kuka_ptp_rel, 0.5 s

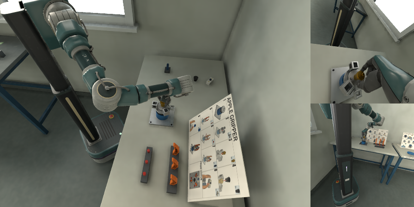R joints -2 70 -6 81 106 -92 -111, 351 -447 935, 0 0 -100, -19 98 0, 14, tips 14 25 124, 16 66 125, 6 43 74, -10 40 66, -21 39 59. Torso joints 814. Base. Camera 26 -913 1653, 31 52 -79, 86 -52 -1

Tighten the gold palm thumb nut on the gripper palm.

PTP_REL {A1 -34.39, A2 -4.94, A3 31.93, A4 13.92, A5 -1.99, A6 26.79, A7 36.80}
GRIP(0.0)
SET_thumb({thumb_x 1.8, thumb_y 13.9, thumb_z -4.4})
SET_index({index_x 1.5, index_y -13.1, index_z -4.4})
SET_middle({middle_x 0.1, middle_y 0.1, middle_z -4.1})
SET_ring({ring_x 0.1, ring_y 0.1, ring_z -4.6})
SET_little({little_x 0.2, little_y 0.0, little_z -3.0})
